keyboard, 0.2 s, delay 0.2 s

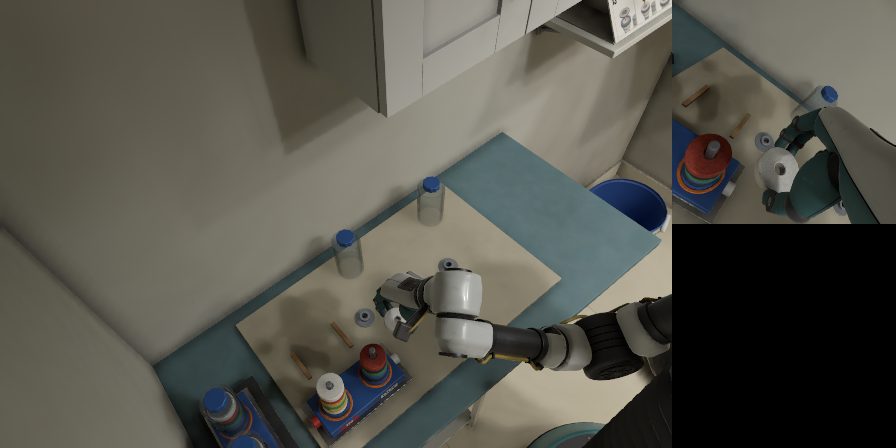R 11 928 456, -7 100 -6, -66 0 75, 44, tips 14 15 124, 24 74 125, 7 73 125, -10 42 56, -22 42 51. Base. Camera 1965, -9 80 60, 99 12 0

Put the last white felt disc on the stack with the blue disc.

> a16 f1 s17 q3 x15
